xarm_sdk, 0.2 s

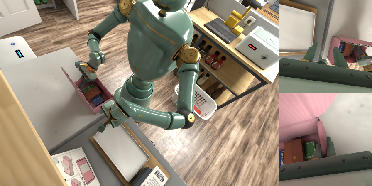R 516 -115 26, 62 -1 -78, -1 -100 0, 9. L 541 187 135, 13 -34 -93, -3 -94 34, 46. Base. Camera 671 372 785, -47 -24 -85, -72 65 22
right.set_servo_cartesian([516.1, -115.5, 26.4, 179.8, -38.4, -0.3])
right.set_gripper_position(71)
left.set_servo_cartesian([541.5, 187.1, 135.2, 160.0, -7.8, 1.0])
left.set_gripper_position(357)
base.move(0.0, 0.0, 0.0)

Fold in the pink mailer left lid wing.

right.set_servo_cartesian([517.3, -117.3, 20.1, 180.0, -38.8, -0.5])
right.set_gripper_position(4)
left.set_servo_cartesian([587.7, 178.1, 131.3, 157.1, 0.3, -0.3])
left.set_gripper_position(169)
